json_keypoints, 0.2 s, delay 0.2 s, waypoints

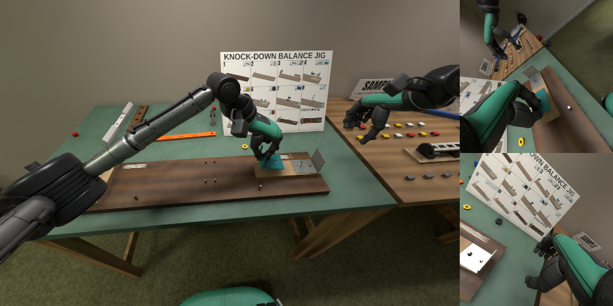R 472 -390 154, 0 0 -100, 100 -1 0, 52, tips 15 13 124, 21 80 125, 4 80 125, -12 81 122, -28 83 110. L 449 -129 99, 0 -1 -100, -4 100 -1, 0, tips 16 -40 124, 25 -51 126, 7 -53 125, -10 -43 56, -22 -42 51. Base. Head -5 38. Camera 146 -8 434, 69 -7 -72, -9 -100 1
{"right": {"points": [471.7, -390.2, 273.6, 436.1, -389.5, 153.5, 508.1, -390.3, 153.7], "thumb": [14.7, 13.3, 124.2], "index": [21.3, 80.2, 125.1], "middle": [3.8, 80.4, 125.5], "ring": [-12.5, 80.7, 121.7], "little": [-28.0, 83.0, 109.5]}, "left": {"points": [449.4, -128.2, 218.9, 448.6, -119.2, 98.9, 449.3, -139.1, 99.0], "thumb": [15.5, -39.8, 124.1], "index": [24.7, -51.2, 125.9], "middle": [7.1, -52.8, 125.1], "ring": [-10.2, -42.8, 56.3], "little": [-21.7, -41.8, 51.2]}, "base": [0.0, 0.0, 0.000], "head": [-0.088, 0.662]}

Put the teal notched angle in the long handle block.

{"right": {"points": [471.6, -390.1, 273.7, 435.8, -389.6, 153.6, 508.1, -390.1, 153.8], "thumb": [14.8, 13.1, 124.2], "index": [21.3, 80.4, 125.1], "ring": [-12.4, 80.9, 121.7], "little": [-28.0, 83.2, 109.5]}, "left": {"points": [454.5, -120.3, 214.8, 448.2, -117.5, 94.6, 449.6, -137.4, 95.7], "thumb": [20.4, -62.8, 114.1], "index": [20.4, -38.9, 120.7], "middle": [5.4, -41.8, 119.3], "ring": [-10.6, -42.4, 55.8], "little": [-21.0, -40.9, 51.9]}, "base": [0.0, 0.3, 0.000]}
